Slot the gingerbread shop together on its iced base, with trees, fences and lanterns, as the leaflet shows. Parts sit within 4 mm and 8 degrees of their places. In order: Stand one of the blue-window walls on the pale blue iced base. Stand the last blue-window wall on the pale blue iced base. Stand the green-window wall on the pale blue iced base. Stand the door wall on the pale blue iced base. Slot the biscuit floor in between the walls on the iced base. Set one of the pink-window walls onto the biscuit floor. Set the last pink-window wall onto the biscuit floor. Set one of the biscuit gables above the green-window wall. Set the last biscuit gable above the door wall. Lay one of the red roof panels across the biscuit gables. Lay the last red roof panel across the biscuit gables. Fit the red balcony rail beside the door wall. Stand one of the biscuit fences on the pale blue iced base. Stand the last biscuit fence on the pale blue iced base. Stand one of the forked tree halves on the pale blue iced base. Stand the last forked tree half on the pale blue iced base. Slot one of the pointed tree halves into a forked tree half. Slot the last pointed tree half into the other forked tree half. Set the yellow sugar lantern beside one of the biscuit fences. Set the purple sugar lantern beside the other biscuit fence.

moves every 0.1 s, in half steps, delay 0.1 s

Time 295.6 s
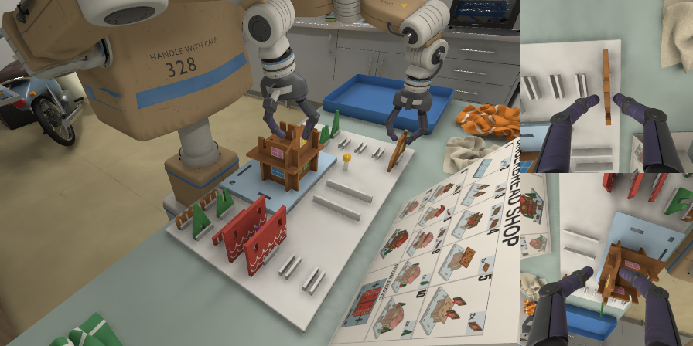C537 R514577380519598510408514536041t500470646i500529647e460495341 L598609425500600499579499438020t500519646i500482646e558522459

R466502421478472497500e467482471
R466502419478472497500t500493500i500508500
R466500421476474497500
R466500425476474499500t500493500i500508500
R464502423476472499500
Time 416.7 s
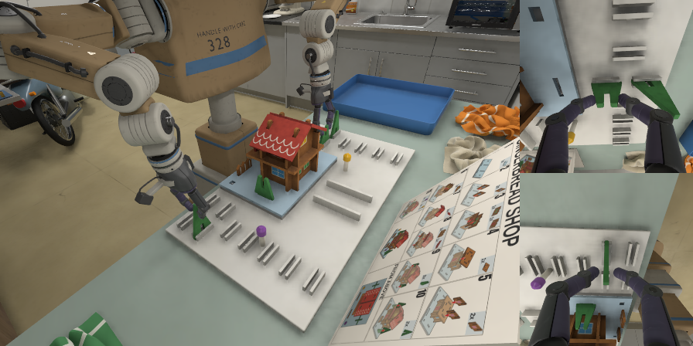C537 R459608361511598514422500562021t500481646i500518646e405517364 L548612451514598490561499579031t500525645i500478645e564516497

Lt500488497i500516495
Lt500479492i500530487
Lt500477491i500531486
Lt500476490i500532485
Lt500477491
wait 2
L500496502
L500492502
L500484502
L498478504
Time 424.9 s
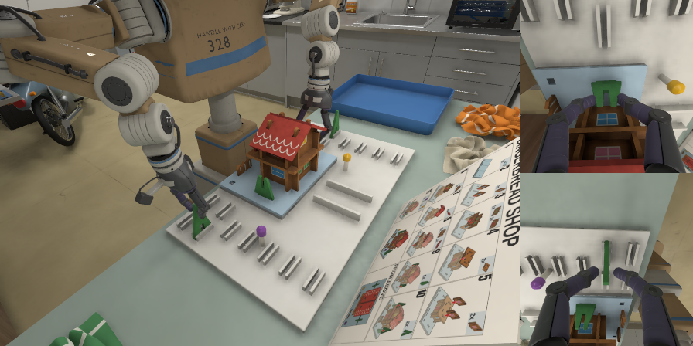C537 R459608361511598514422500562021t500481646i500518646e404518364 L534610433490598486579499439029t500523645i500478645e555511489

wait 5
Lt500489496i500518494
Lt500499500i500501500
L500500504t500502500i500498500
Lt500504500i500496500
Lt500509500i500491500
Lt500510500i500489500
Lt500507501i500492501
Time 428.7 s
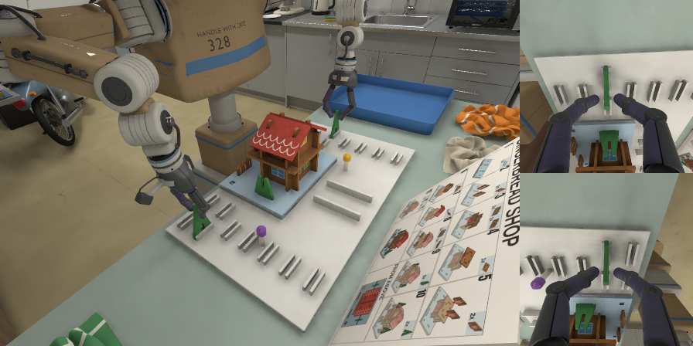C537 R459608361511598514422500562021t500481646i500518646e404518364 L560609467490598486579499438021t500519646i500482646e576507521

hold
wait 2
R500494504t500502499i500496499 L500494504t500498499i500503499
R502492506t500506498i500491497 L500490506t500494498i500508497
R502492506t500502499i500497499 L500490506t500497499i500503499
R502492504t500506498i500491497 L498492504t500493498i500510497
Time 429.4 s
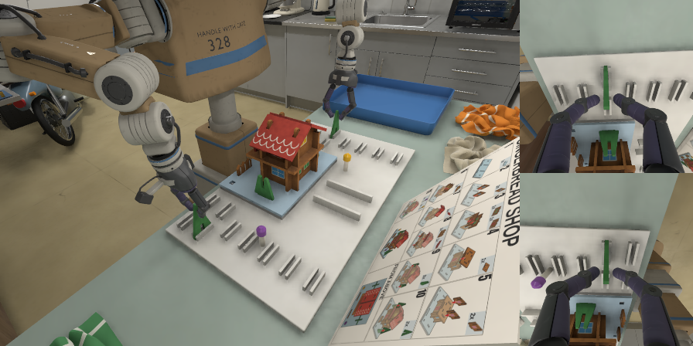C537 R460608361511598514422500562012t500484645i500514645e404518364 L560608467490598486579499438014t500516645i500486645e576507522

Rt500500501i500500501 Lt500503501i500496502
Rt500504499i500493498 Lt500498499i500504499
Rt500498501i500502501 L500498504t500504502i500495502
Rt500498501i500504502 Lt500498500i500503500
Rt500500501i500500501 Lt500499502i500501502
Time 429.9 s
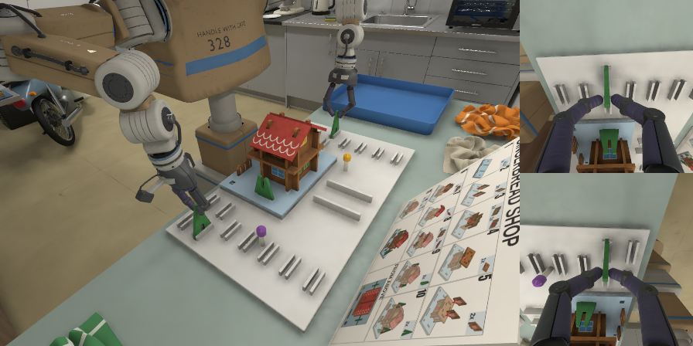C537 R460607361511598514422500562007t500486645i500510645e404517364 L560607467490598486579499438012t500515645i500487645e576507522

Rt500510496i500486494 Lt500497501
Rt500519491i500472485 Lt500497501i500503501
Rt500498501i500502501 Lt500495500i500505500
Rt500506498i500492497 Lt500494500i500505500
Rt500514494i500480490 Lt500495498i500507497
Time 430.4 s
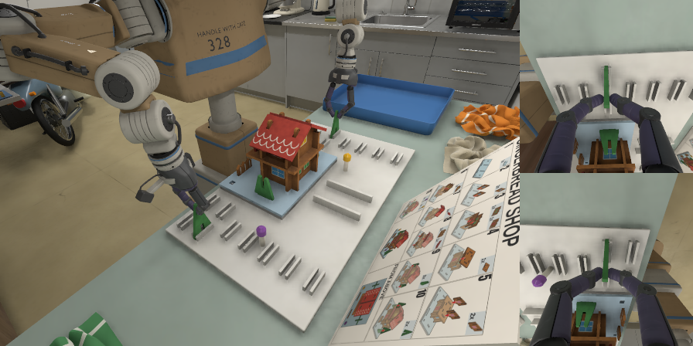C537 R460607361511598514422500562005t500487645i500509645e404517364 L560607468490598486579499438006t500512647i500490647e576506522

Rt500521489i500472483 Lt500488494i500519490
Lt500480488i500531481
Rt500520490i500472484 Lt500478487i500533479
Lt500478487
Lt500478488
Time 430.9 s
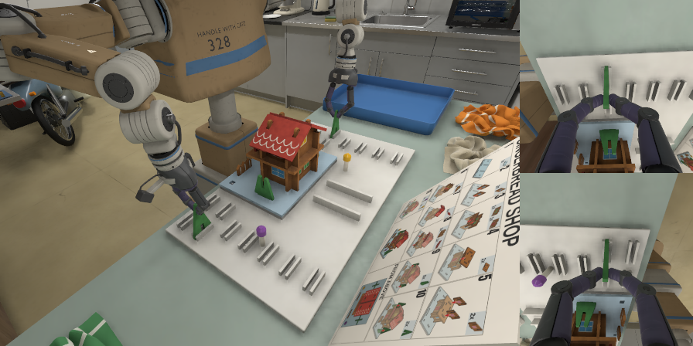C537 R460607361511598514422500562002t500490644i500508644e404517364 L560607468490598486579499438002t500509645i500491646e576507522

Ri500472483
Li500533479
hold
R500494504 L500494502
R500490504 L500490502
R500482504 L498484504
R498476504 L498478504
R500468506 L498470500
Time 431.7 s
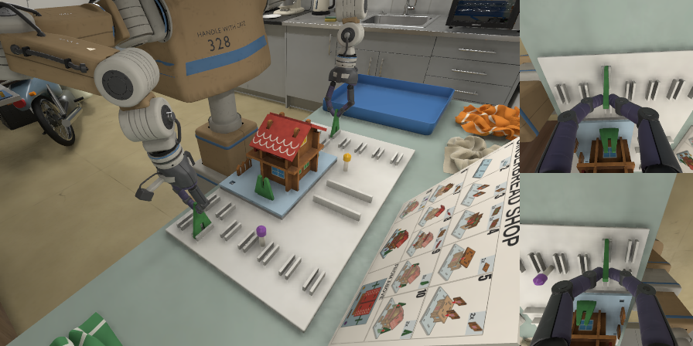C537 R460605361511598514422500562002t500490644i500508645e404517364 L560605468490598486579499438002t500509645i500491646e576505523

R502464508 L498464498
R508458512 L492460494
R518454517 L488456486
R537456525 L477458475
R551462531498500500500e550470495 L469460461502500502500
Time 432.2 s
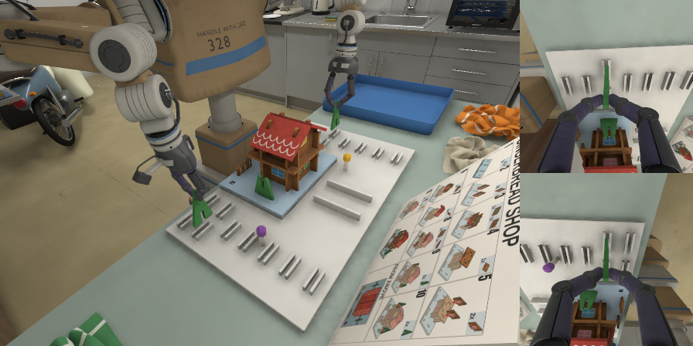C537 R463596364511598514422500563002t500490644i500508645e406513364 L558596465490598486579499438002t500509645i500491646e574499521

R563466536 L461466449
R569470540 L454470443502500502500
R571470544 L450472439502502502500
R571472544 L452470441502502502500
R567474544498500498500 L454474443
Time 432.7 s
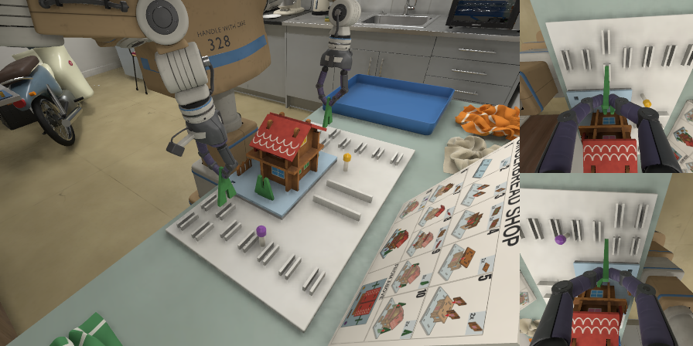C537 R480588372511599512422501562001t500490644i500508645e422506363 L547588451488599488578502438002t500509645i500491646e565496507

R557480540 L461480449500500502500
R545486535 L467488459e463498457
R535492533e540488509 L473494467
R527496531 L477498473
R521498529 L479500477
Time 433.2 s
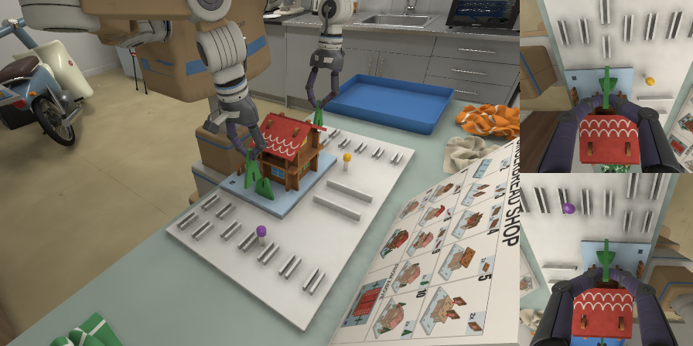C537 R493585381512599512422502562001t500490644i500508645e434503365 L538585439487599489578503438002t500509645i500491646e556495497

R517502528 L479502481
R517502526 L482502483
R513500520 L486500486
R506498514 L492498492
R502498510 L496498498
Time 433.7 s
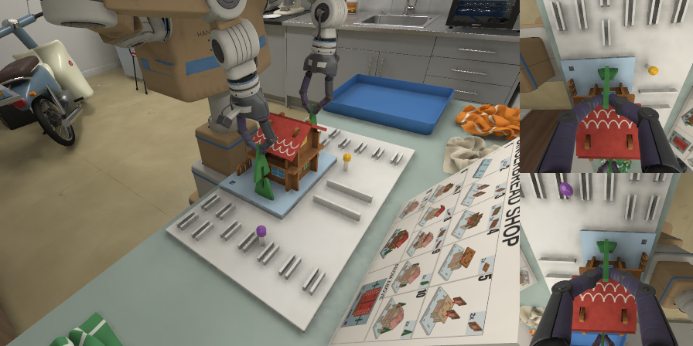C537 R497586386512599512422502562001t500490644i500508645e439503366 L534586433487599489578503438002t500509645i500491646e553497492

R500498506
hold
hold
hold
R500502504 L500502502
R500506504 L500506504
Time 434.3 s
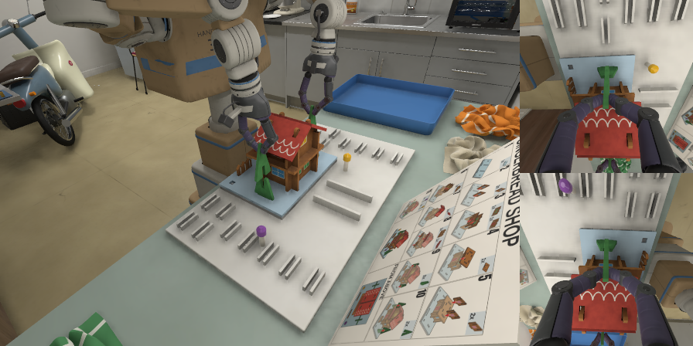C537 R497587387512599512422502562001t500490644i500508645e439503366 L534586433487599489578503438002t500509645i500491646e553497492

R500512502 L500512504
R500514502 L500514504
R498516502500502500500 L500516504
R498516502 L500518504
R500516502 L500518506
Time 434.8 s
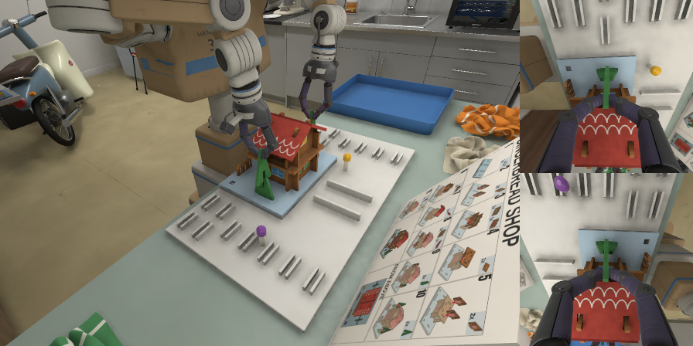C537 R497591387512599512422502563001t500490644i500508645e440506366 L534591433487599489578503438002t500509645i500491646e553500491

R500514502500500500500 L500516504498498502500
R500512504 L500512504
R500510504 L498508504t500479489i500534478
L498504504
hold
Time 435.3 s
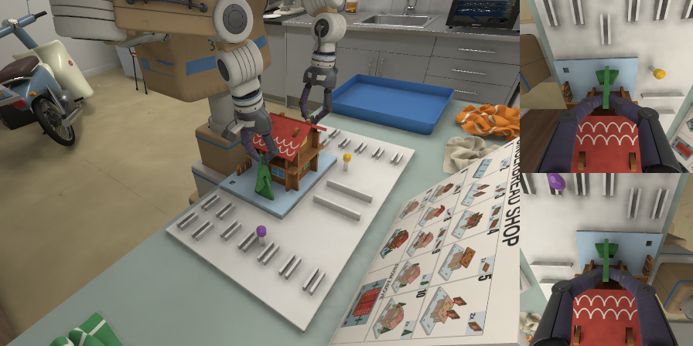C537 R497595387512599512422501563001t500490644i500508645e441508365 L534594433486598488579504438002t500509645i500491646e554502491

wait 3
R498498502 L500498504
R498500502 L500500504
R498502504 L498502504
R500502504 L498504504
R500504504 L498506504
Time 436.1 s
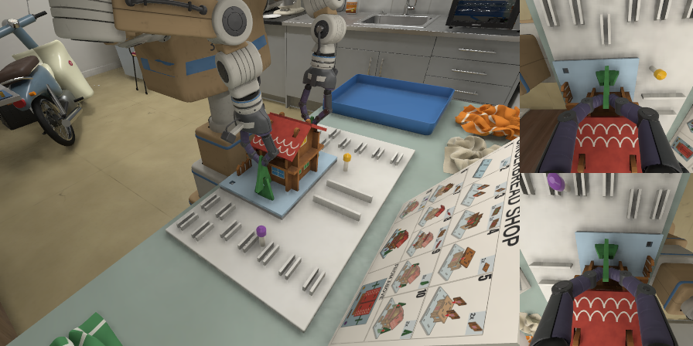C537 R497595387512599512422501563001t500490644i500508645e441508365 L534595433486598488579504438002t500509645i500491646e554503491

R500506502 L500506504
R498506502 L500508504
R498508504 L498510504
R498510504 L498512504
R500512504 L500512504
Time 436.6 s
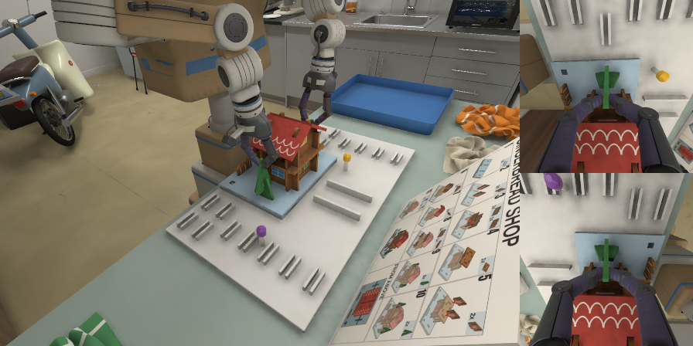C537 R497598387512599512422501563001t500490644i500508645e441510365 L534598433486598488579504438002t500509645i500491646e555505491

R500512502 L500514504
R500512502 L500514504
R498512502 L500512502
R498510504 L498510502
R498508504 L498510504
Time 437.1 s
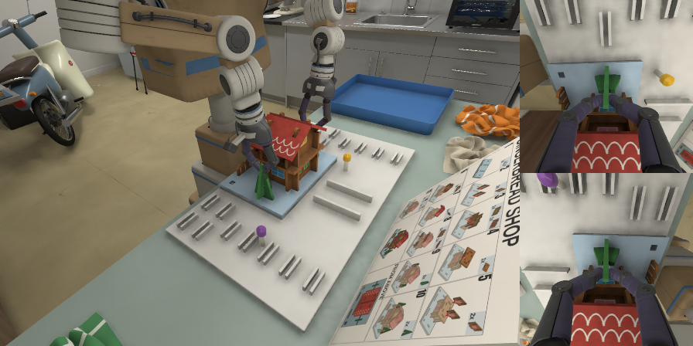C537 R497602387512599512422501563001t500490644i500508645e442512365 L534602433486598488579504438002t500509645i500491646e555508490

R500506502 L498508504
R500504502 L500504504
L500502502
hold
hold
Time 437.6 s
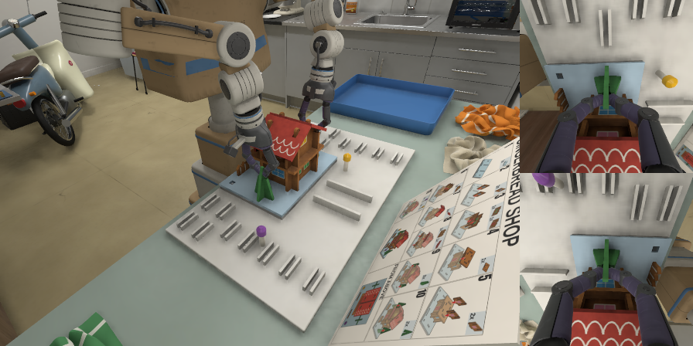C537 R497603387512599512422502563001t500490644i500508645e442513365 L534603433486598488579504438002t500509645i500491646e555508490

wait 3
L498500504
R498498504t500515493i500478488 Lt500484492i500526485
Rt500505498i500492497 Lt500494498i500510496
Rt500499500i500501500 Lt500501500i500499500
Rt500497500i500503500 Lt500503500i500497500
Rt500495500i500505500 Lt500505500i500496500
Lt500509500i500492500
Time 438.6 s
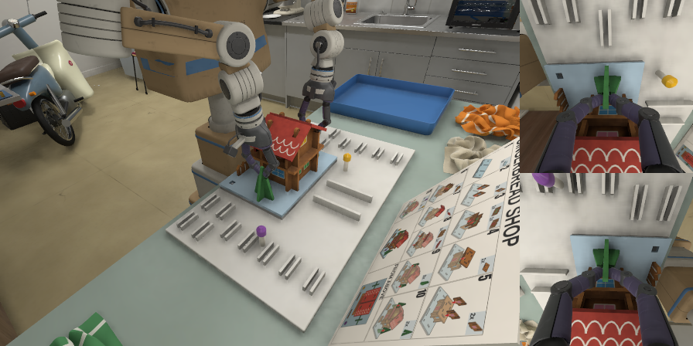C537 R497603387512599512422502563007t500487645i500510645e442513365 L534603433486598488579504438007t500512646i500489646e555509490

Rt500498500i500504500 L500496504
Rt500498501i500504501 Lt500504500i500495500
Rt500498501i500504501
Rt500498501i500504501
Ri500503501
